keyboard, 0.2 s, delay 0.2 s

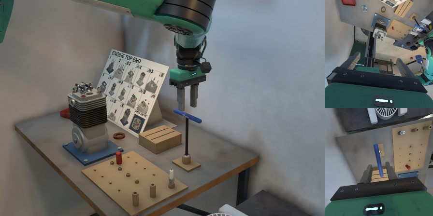R 74 402 1015, 0 100 0, -78 0 -63, 40. L -169 51 1316, -28 83 -48, 79 -9 -61, 110. Base. Camera 610, 0 38 93, 100 1 0

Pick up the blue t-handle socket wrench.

R> f13
